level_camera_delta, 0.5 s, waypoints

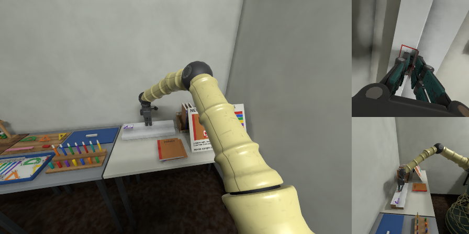R -219 514 862, -4 98 20, 17 21 -96, 15. Base. Head -29 28. Camera 607, 0 47 88, 100 0 0

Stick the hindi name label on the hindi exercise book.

R500506500480500496485 B500500500
